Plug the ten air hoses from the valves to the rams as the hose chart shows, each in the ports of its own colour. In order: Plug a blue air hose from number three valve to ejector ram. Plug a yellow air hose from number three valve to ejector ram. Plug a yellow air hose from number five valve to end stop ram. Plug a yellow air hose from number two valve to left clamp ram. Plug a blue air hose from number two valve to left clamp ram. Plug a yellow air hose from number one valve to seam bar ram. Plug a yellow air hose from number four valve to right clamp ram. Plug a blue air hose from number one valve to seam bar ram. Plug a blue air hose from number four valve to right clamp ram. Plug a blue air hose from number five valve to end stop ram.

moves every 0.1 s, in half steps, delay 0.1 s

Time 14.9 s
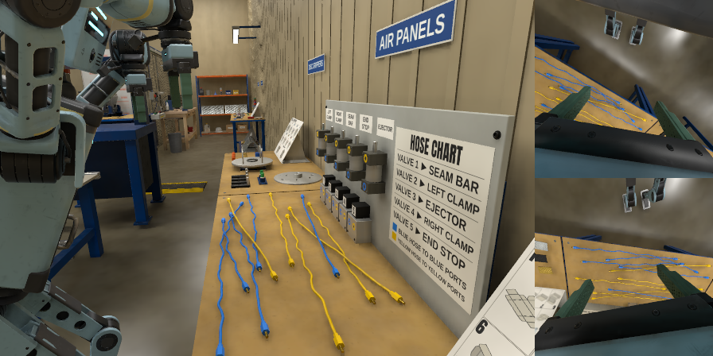C515 R450507446500600500455500589110e421460375 L403518502500600500455500589110e369473571

hold
B503502497
B512506490
B524511479
B535515470
B545519462
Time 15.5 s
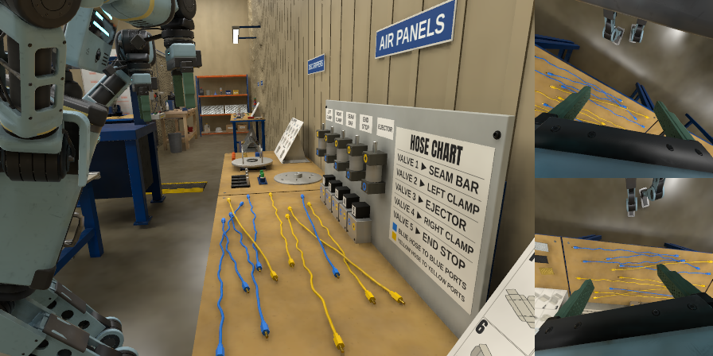C515 R455507447500600500460500592110e423460378 L411518506500600500460500592110e381473577

B552523455
B556524451
B558525450
B557524451
B554523453
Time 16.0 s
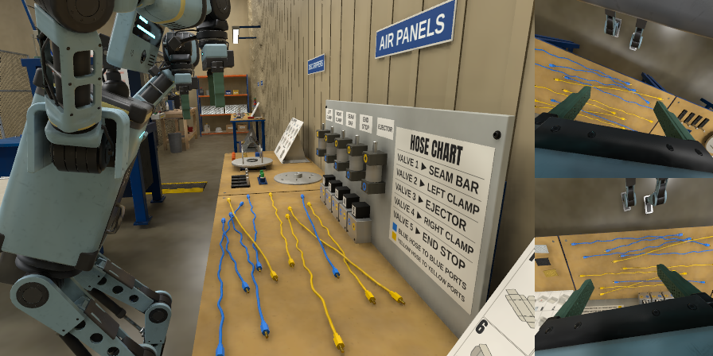C515 R474507452500600500477500597110e429460389 L442518518500600500477500597110e424473592

B548520458
B539517465
B529513474
B517508484
B506503494
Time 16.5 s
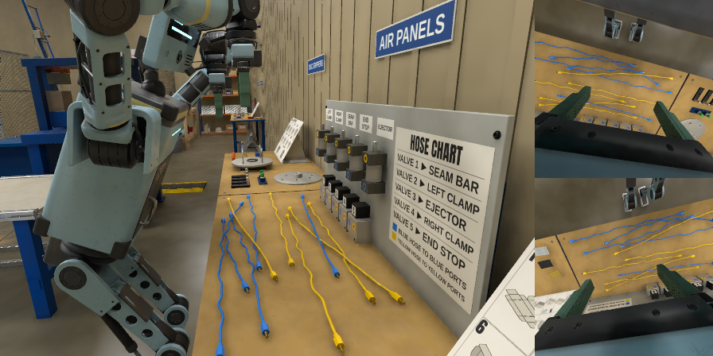C515 R487507452500600500489500599110e434460395 L463518522500600500489500599110e453473597

hold
hold
hold
hold
hold
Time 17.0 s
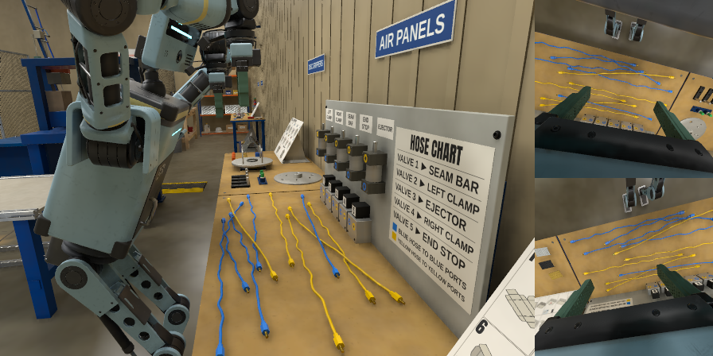C515 R486507452500600500489500599110e434460395 L462518521500600500489500599110e453473597

hold
hold
hold
R500500498
R500498494500502500500
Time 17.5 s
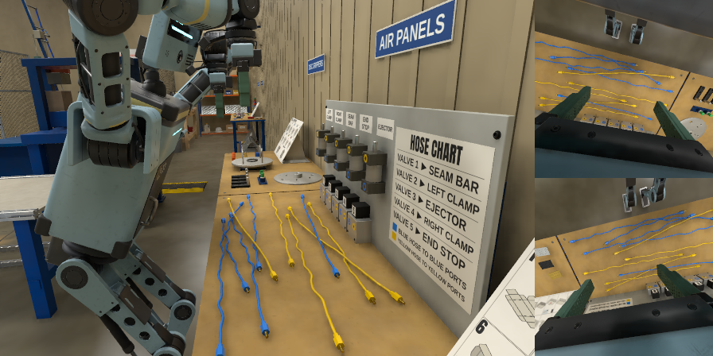C515 R486507452500600500489500599110e434460395 L462518521500600500489500599110e453473597

R501496486500506498500
R501496480502510496500
R501496472502512496500
R501494466502514496500e477504485
R502492460502516496500e473506483
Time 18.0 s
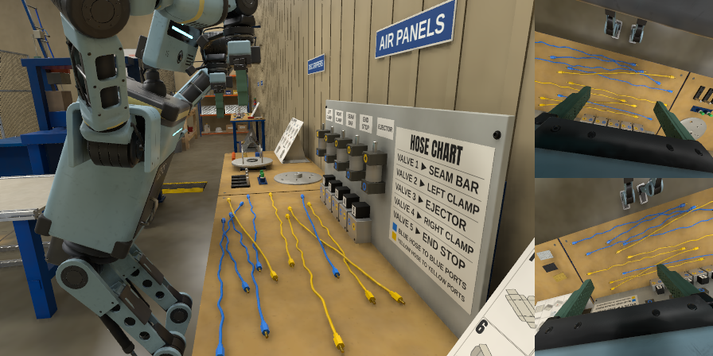C515 R487506445503600501499499600110e430461391 L462518521500600500489500599110e453473597

R500492456502518496500e471510477
R498494450502520494500e469514473
R496496444504524494500e465518469
R494498440506524494500e463524467
R494500438508526496500e463528465
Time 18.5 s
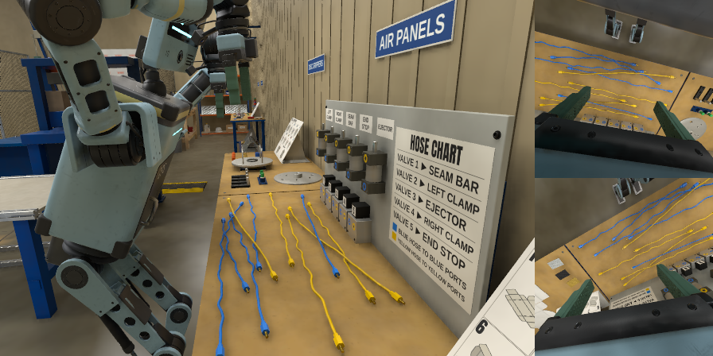C515 R486505431508600504518494598110e421466383 L462518521500600500489500599110e453473597

R492504436508528496500e463532463
R490508436508528496500e461536463
R488514438510526496500e463542463
R486518439512526498500e465548461
R488524442512526500500e469552461
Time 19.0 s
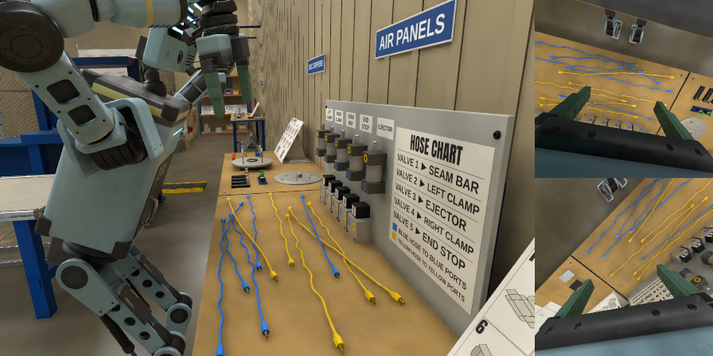C515 R483507414513598512542484589110e412477373 L462518521500600500489500599110e453473597

R490530446514526501500e475556463
R492536452514524503500e479562463
R492540460514522503500e485564465
R495544468514520505500e493566470
R499546476514518505500e501568472
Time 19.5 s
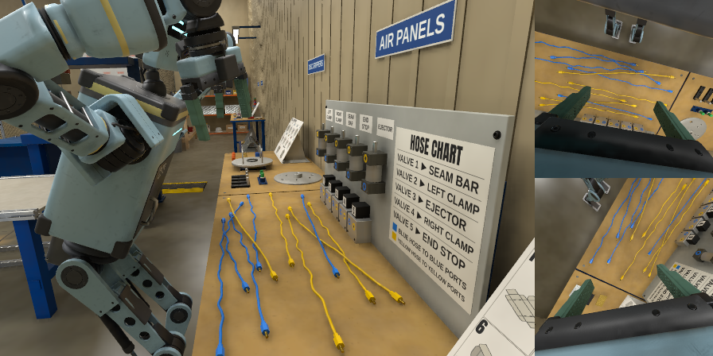C515 R481517402515596522561473575110e407494363 L462518521500600500489500599110e453473597

R503550486514516507500e509568474
R508550496514514507500e517566479
R512552504512510508500e529564483
R513548515510508508500e535560487
R517544523508506508500e540560490
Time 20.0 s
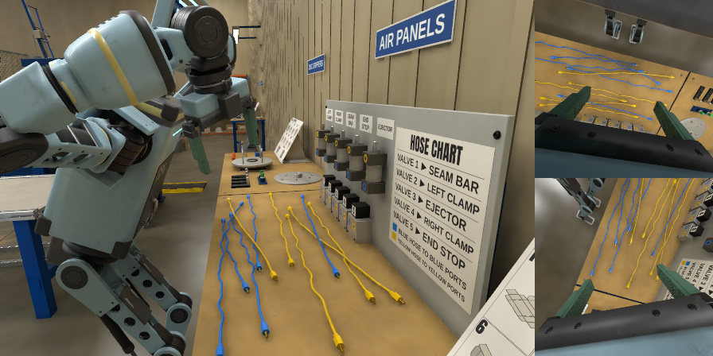C515 R483531402512594532571469563110e412512357 L462518521500600500489500599110e453473597

R521542531504502508500e550554494
R523536539502500506500e556542498
R522532543500498506500e558534502
R522524547498498506500e562528508
R522522549494498506500e564520510 Le500500498
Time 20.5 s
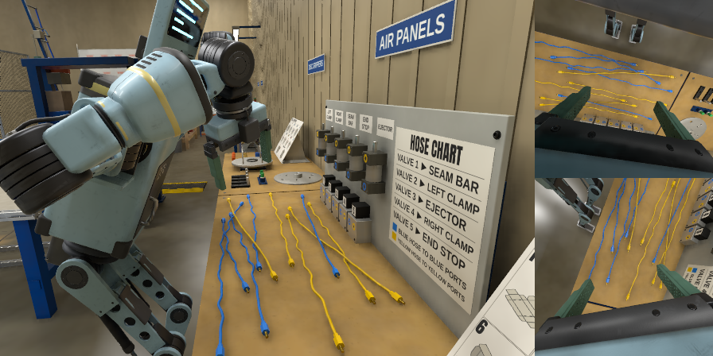C515 R489540412506594534573473563110e427523358 L462518521500600500489500599110e453473597

R522516549490496502500e563510514
R522512553488496502500e569500517
R520510551486496499500e563492520
R518504545484496497500e559484522
R516500541482498497500e553478522
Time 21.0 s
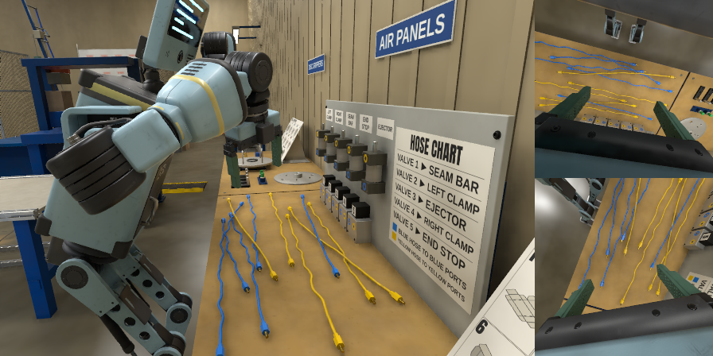C515 R495543425504597522571481568110e444523363 L462518521500600500489500599110e453473597

R515498539480498495500e551472524
R513496535480498493500e545468524
R511494530480500493500e539464525 Le500502500
R511492524480502493500e533458527
R511490520478502491500e529460525
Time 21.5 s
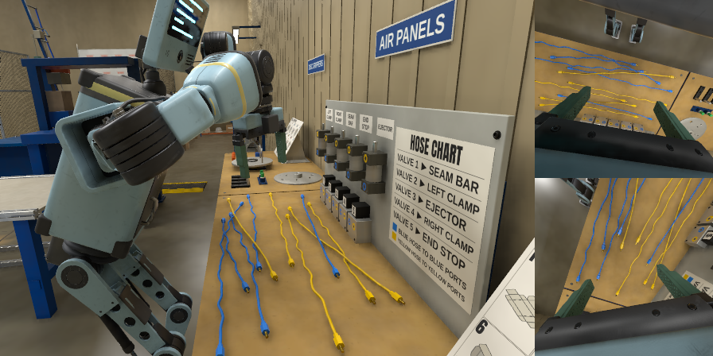C515 R498542434509600504570491571110e456514370 L462518521500600500489500599110e453473597

R509488516478502489500e523460523
R508490512480502489500e519464523
R508488510482504489500e515462523
R508488506482504489500e513462525
R508486504484504491500e507462520
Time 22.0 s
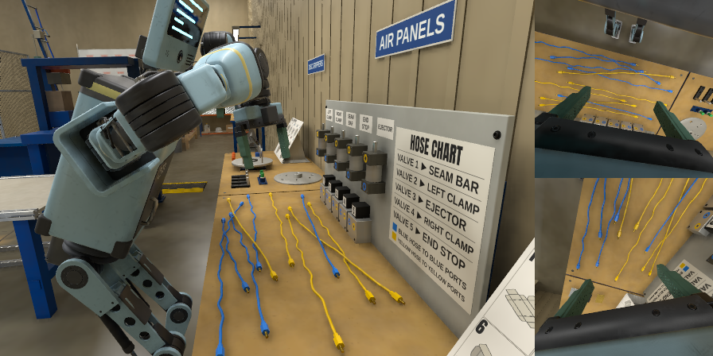C515 R500539437519597485572497570110e461503376 L462518521500600500489500599110e453473597

R506488502486504491500e503466516
R504488502486504491500e503468516
R504490500488502492500e503474516
R504492500490502494500e502480512
R502492498492502494500e502486510
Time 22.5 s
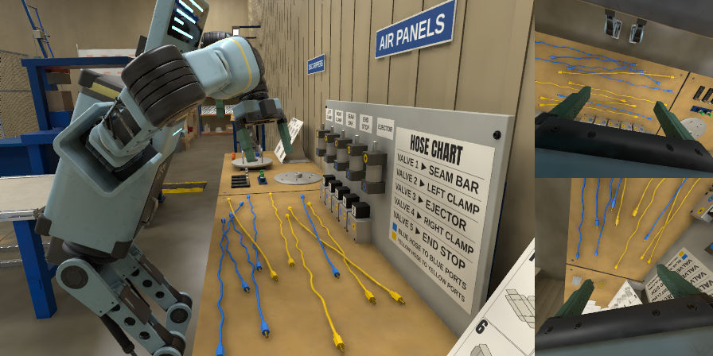C515 R502536438525593473574500568110e462495381 L462518521500600500489500599110e453473597

R502494498494502496500e500488506
R502496500496502498500
hold
R500498500
hold
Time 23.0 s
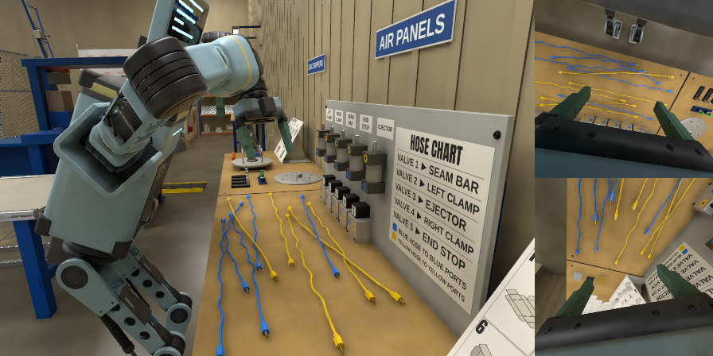C515 R502535437527591470574500567110e462494382 L462518521500600500489500599110e453473597

hold
hold
R510520500498504498460 L525518521504488496460e518526511
R520538499496508498460 L552538544508478492460e521538523
R528550499494512498460 L568552559512470490460
R530552499494514498460 L570556565514468489460
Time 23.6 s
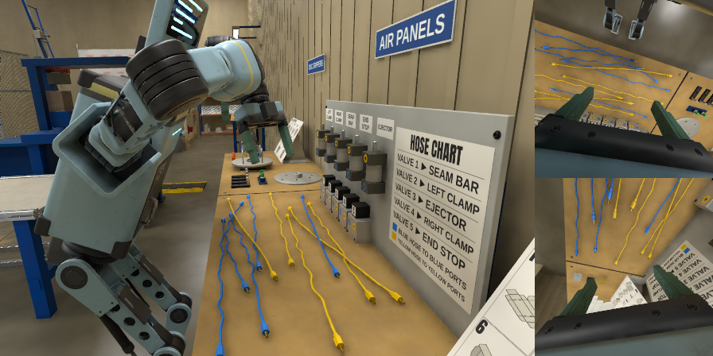C515 R505540437526591467577501564084e465495383 L469523527503600504478496598086e456479601

R530558499496514498460 L568558565515466487460
R532558501496514498462 L568558565513466486461
R534558501494514498500 L568560563512466488500e501520518
R534554503494514498500e529512527 L568562561514468489500
R534556503494514498500e529512529 L566564559515468487500
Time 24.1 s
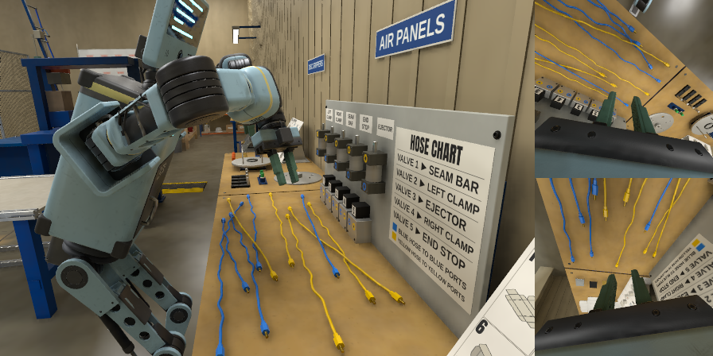C515 R514556437523588459585502552025e473500390 L487540545510598519448488585025e457485607

R532554503494514496500 L562566560515466487500
R532558503494514496500 L562570562515466487500
R532556503496514498500 L562570560513466486500
R534558501494516498500 L562570560513466486500
R534556501494516496500 L560570560514468489500
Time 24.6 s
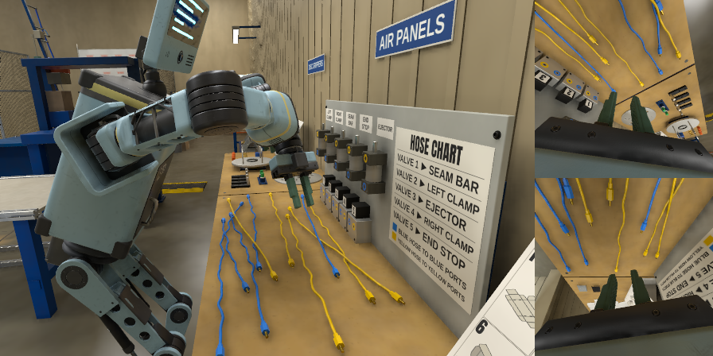C515 R522571438519585451592503540025e481507398 L504558561512593535423486562025e461494608

R530556501494516496500 L558574560514468489500e522532489
R530556501494516498500 L558576560513466486500
R530556501494518498500 L556576558513466486500
R530558501492518496500 L552576558515468487500
R530558501492518496500 L550576558515468487500
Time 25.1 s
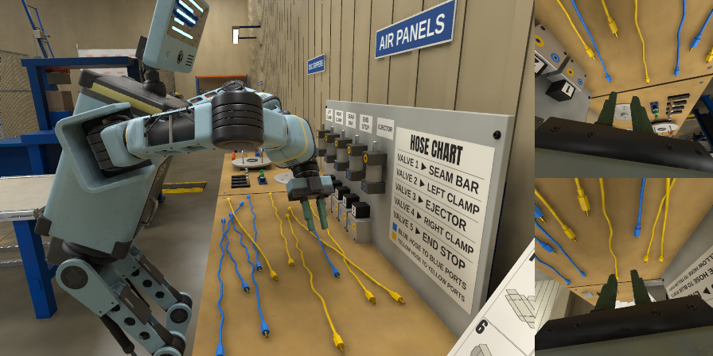C515 R531586439512582444597502524025e488516409 L519578578508586550406489534025e468506605

R528558503492518496500 L548574558515468487500
R526554501494518496500 L544578558513466486500
R524550499494516498500 L540578554512468488500
R520540499494514498500 L532568545510474490500
R516530503496510498500 L527550533508480490500
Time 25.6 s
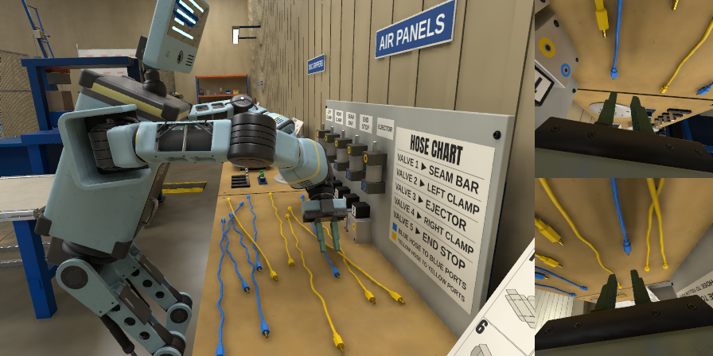C515 R538601439504577437600501507025e493526420 L530599593499578562400496503025e475522597

R508514502 L515526517
R502504500 L506510504
hold
L500500500500500500500
hold
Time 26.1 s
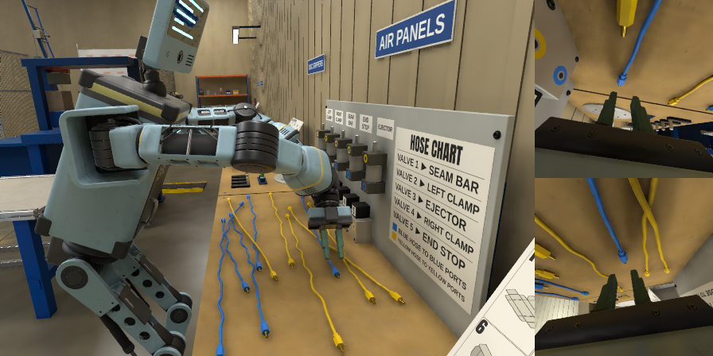C515 R540604439503577436600500504025e493528422 L533604597498577564400500496025e476525595

R502502500 L502502500
R504518502500498500500 L510518502500506500500
R508536504500496500500 L518536503500510500500
R506542504500496500500e503518518 L514542503
R502536502 L506536500
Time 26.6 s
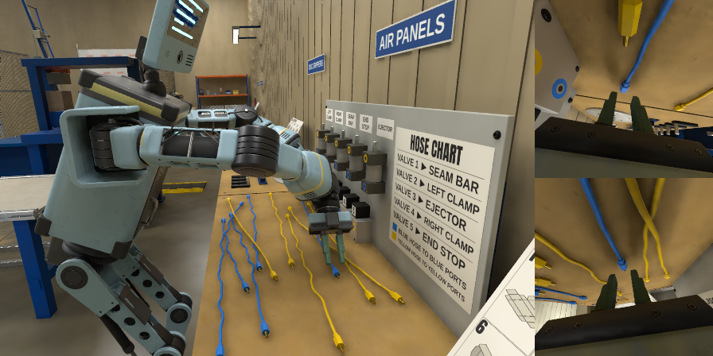C515 R541610440504577436600500506025e493531424 L536610597500577564400499501025e476530593

R500522502 L500524500
R500512500 L500514500
R500506500 L500506500
hold
hold
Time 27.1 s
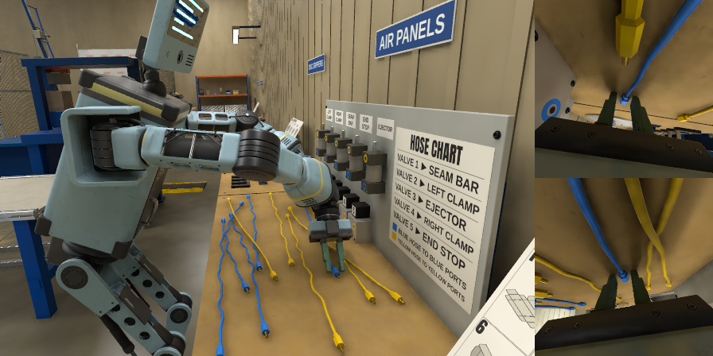C515 R541614440504577436600500507025e494533425 L536614597500577564400500501025e477532592

hold
R500500500500500500475 L500500500500500500475
hold
hold
hold
hold
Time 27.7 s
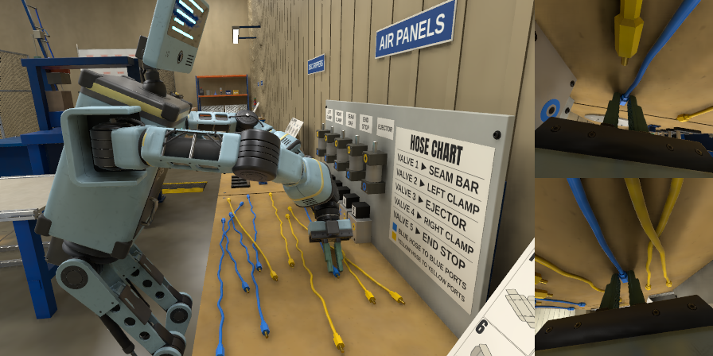C515 R541614440504577436600500507014e494533425 L536614597500577564400500501014e477532592

hold
R500462502500498500500 L496468496500502500500
R500426506500496500500 L490436494500504500500
R498402510500492500500 L486412491500506498500
R490404512500488500500 L484412487500510500500
R482414511500478500500 L489422478500518502500
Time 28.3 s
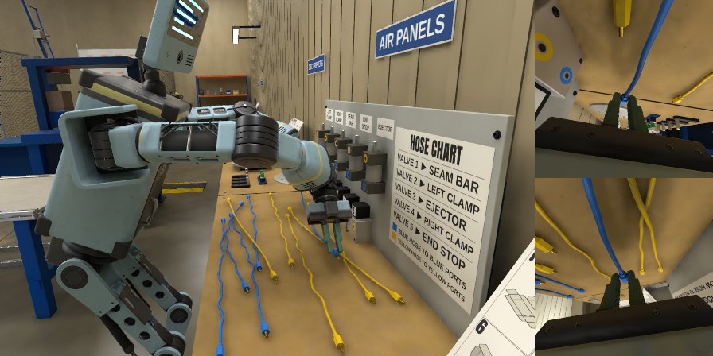C515 R540595442509577437599499513014e493522420 L533598595505577564400501506014e474520598

R474434509500468500500 L491440470500526502500
R470448509498464500500 L495456466502530500500
R470454509498464500500 L497468466500532500500
R470458511500466502500 L497476466500534500500
R470458511500466502500 L495476466500534500500
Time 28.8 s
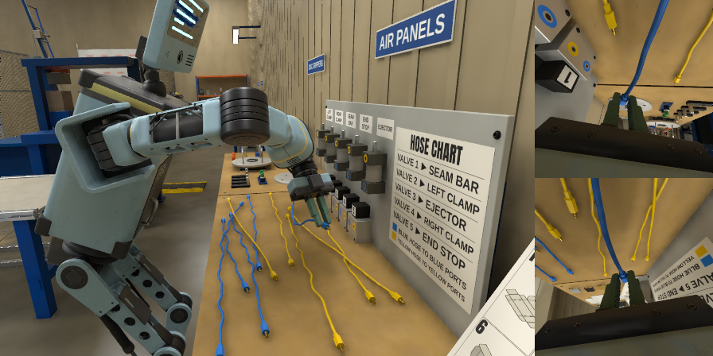C515 R532580444528576442590500544014e488510410 L532586586522576561406500534014e471510602

R474460511500464500500 L495476464500534500500
R478464511500464500500 L495476464500534500500
R483468513500464500500 L496480460500534500500
R485472515500464500500e481476479 L496484456500532500500
R491476516500464500500 L494490452500532500500
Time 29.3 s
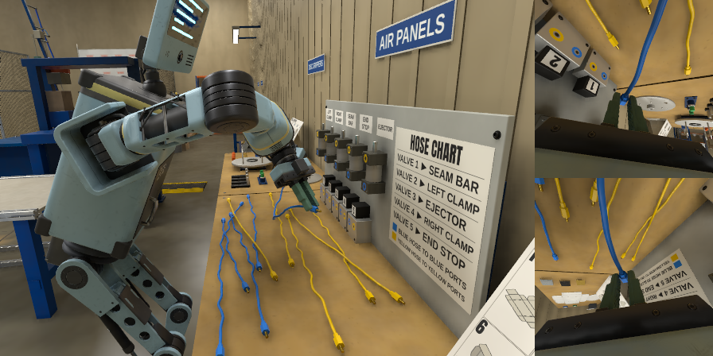C515 R526571448546576455570499571014e482503402 L531580576540576551421500562014e468505604

R495482514500464502500 L492494448500534502500
R499486514500464502500 L490502446500534502500
R503488516500464500500 L492506444498534500500
R509490518500464500500 L494514442498534500500
R515488521500464500500 L494522442500534500500
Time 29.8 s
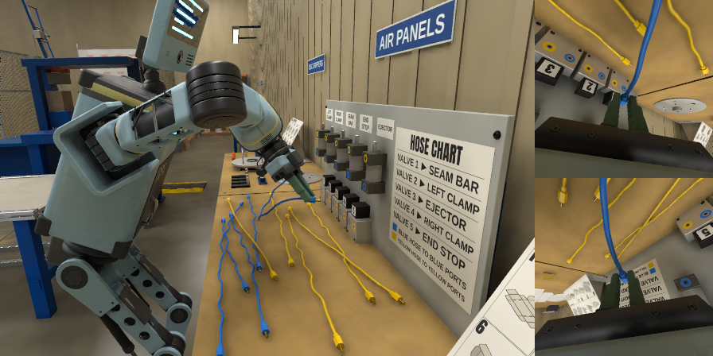C515 R527567452558576473542500591014e478501396 L529581561554577536445500583014e468504603

R519488525500464500500 L496530444500534500500e513512480
R523488529500464500500e490496488 L500538444500534500500e513514480
R529490533500462500500e492494492 L506546446500534500500
R535492535502462500500 L514552448500534500500
R543496538502464500500 L524562451498532500500
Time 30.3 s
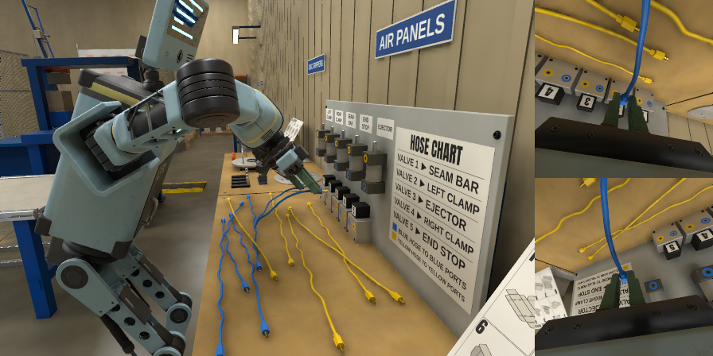C515 R533564460564577494509500600014e476500393 L530592546562576518473499596014e473509598

R553494536500466500500 L536560455498530500500
R557500526500476500500 L541544474500522500500
R553504516500488498500 L542524492
R540506510500494498500 L534512499500504500500
R526506505 L524508501
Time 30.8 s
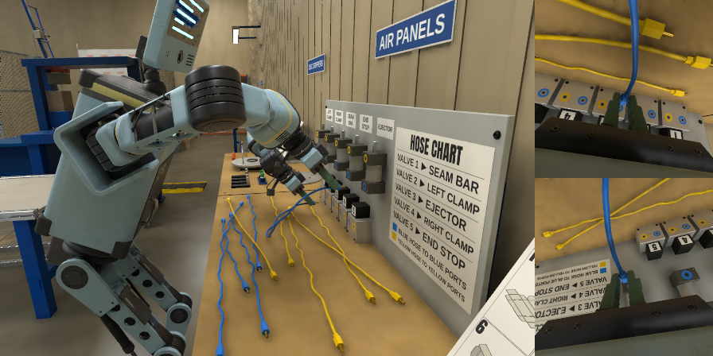C515 R547564467564576506490500599014e479503396 L540602540564577507489500599014e476517593

R518504503 L516504501
R512502502 L512504500
hold
R502500500
hold
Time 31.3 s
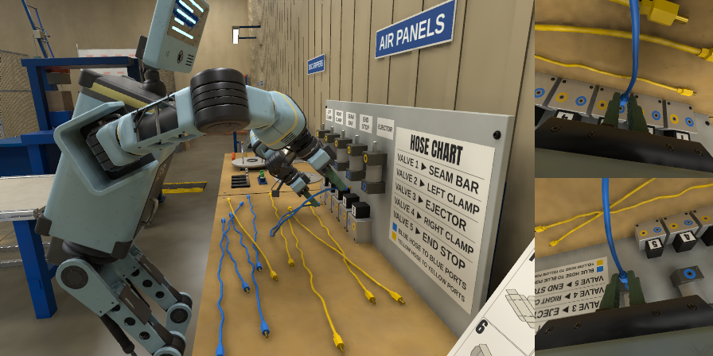C515 R550565467564576507490500599014e480503398 L542603540564577507490500599014e476518592

hold
R514502505500500502500 L516502505
R528502507 L532502507500502498500
R536502509e513500523 L538502509
R534502507500498500500e511496522 L534500507498502500500
R528502505e507500514 L526500503498502500500e500518504
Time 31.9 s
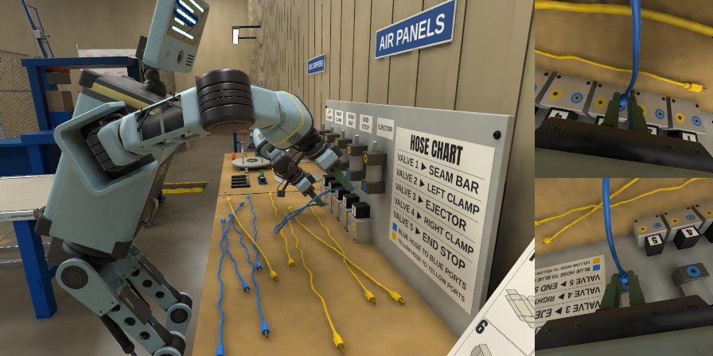C515 R557566469564577507489500599014e482503402 L550603542564576506491500600014e477520591

R520500503 L520500501e500518504
R516500501 L516500503e502512498
R512500500 L514498501
R510500500 L508500500
L506500500
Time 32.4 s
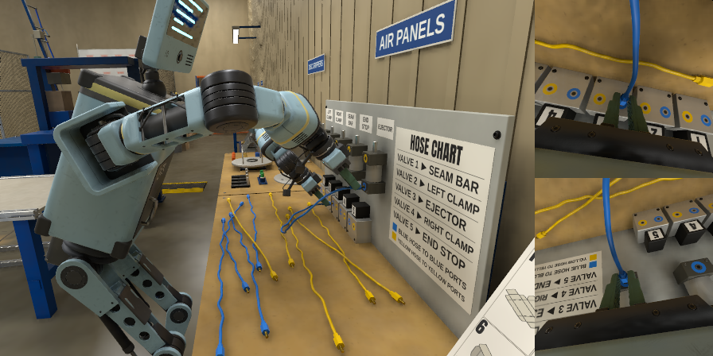C515 R560565469564577507489500599014e483504404 L553603542564576505491500600014e477522591

hold
hold
R510502502 L512500500
R518502503 L520500501
R522502503 L522500501
R522502501 L522500501
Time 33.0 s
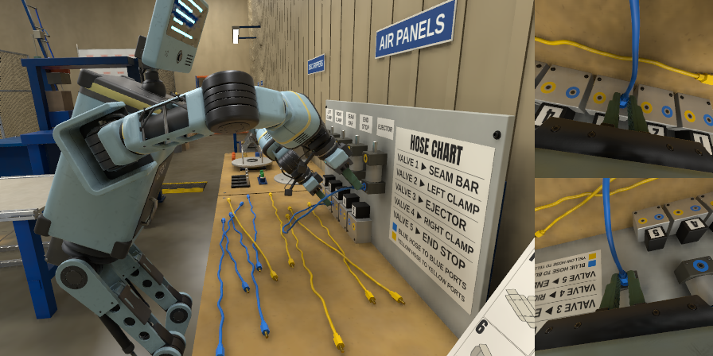C515 R562565469563577507489500599014e484504405 L555603542564577505491500600014e477523590

R524502501 L524500503
R522502503 L522500503
hold
hold
R510500500 L510500502
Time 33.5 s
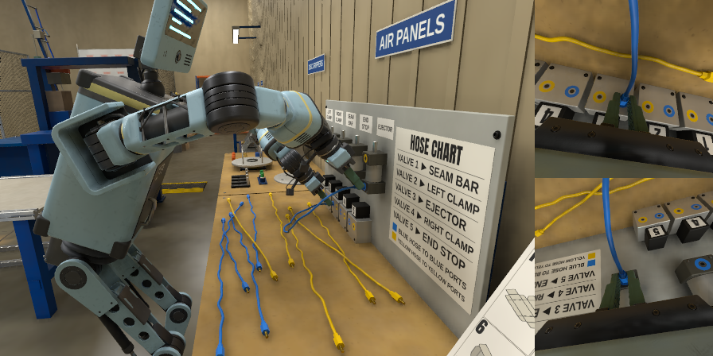C515 R563565469562578507489500599014e485505406 L556603542563577505491500600014e477523590

R500500500 L502500502
R498500500 L500500502
hold
hold
R502500500500500500514 L502500502500500498515
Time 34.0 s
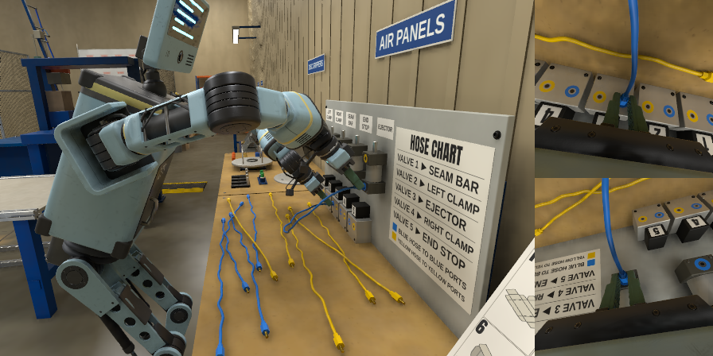C515 R563565469564577507489500599014e484505405 L556603542564576505491501600014e477523591

R502500500500500500511 L504500502500500498511
R500498500 L502498500
R494494500 L494494498
R480476497502504500500 L480478497502496500500
R464460495502508502500 L468464501502492500500
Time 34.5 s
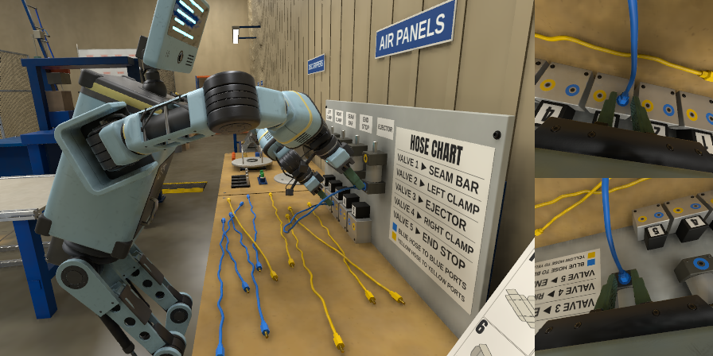C515 R561563469563577507490500599025e483504404 L554601542565576506490500600025e477521591

R448450492502518502500 L464452507500482500500
R436452490502528504500e480462491 L467450517498472502500
R438464492502534504500e486462503 L479456521500466502500
R444476494502536504500e492466512 L489468524500464500500
R448484492504538506500 L493476526500464500500
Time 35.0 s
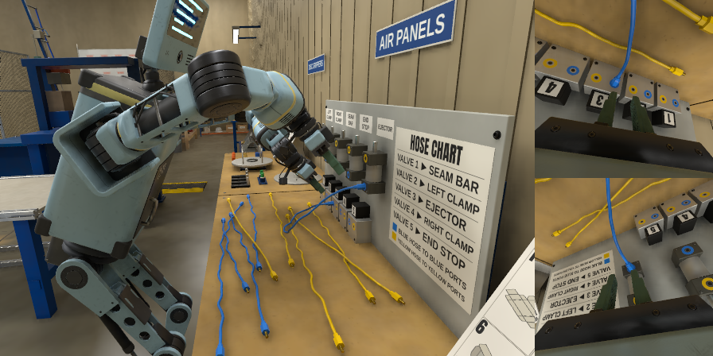C515 R546553467561579493515498599025e479494403 L547590546561576522466501594025e476514592

R450488490504538506500 L491480532500464500500
R450494490504536506500 L485484535500464500500
R450500486502536504500 L479486539500464500500
R453506482502536504500 L472490547500464502500
R457512480504536504500 L468492551500464502500
